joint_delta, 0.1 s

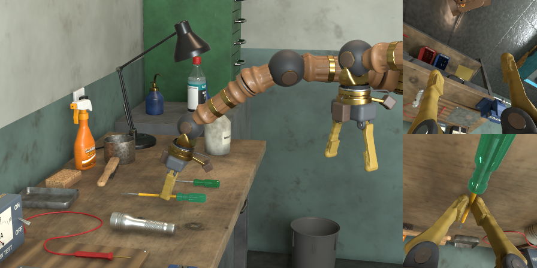R joints 101 25 -29 53 36 -32 -8, 550 -617 30, 24 -23 -94, 71 71 0, 6. L joints 116 2 77 85 116 82 -102, 427 -60 257, 0 0 -100, 0 100 0, 100. Torso joints 481. Camera 1391 859 661, -52 -81 -26, -84 54 0

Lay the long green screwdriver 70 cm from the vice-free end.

R499501500498500499500494
